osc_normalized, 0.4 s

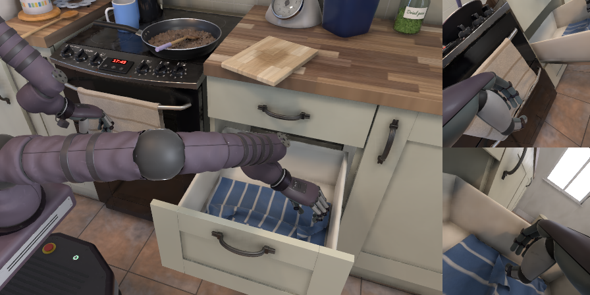R 438 -824 574, 12 -24 -96, 3 -97 24, 26, tips 15 21 140, 21 63 140, 4 62 140, -13 63 136, -28 66 121. L 414 -139 678, 8 -5 -100, -86 50 -9, 25, tips 15 -22 140, 21 -61 141, 4 -62 141, -13 -62 136, -27 -65 120. Camera -300 -817 1391, 72 26 -64, 34 -94 0

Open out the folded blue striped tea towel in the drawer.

[0.000, 0.000, 0.000, 0.000, 0.000, 0.000, 0.53, 0.000, 0.000, 0.000, 0.000, 0.000, 0.000, 0.000, 0.000, 0.000, 0.000, 0.000, 0.000, 0.000, 0.000, 0.000, 0.014, 0.554, -0.107, 0.026, 0.070, 0.115, 0.56, 0.000, 0.000, 0.000, 0.000, 0.000, 0.000, 0.000, 0.000, 0.000, 0.000, 0.000, 0.000, 0.000, 0.000, 0.000]
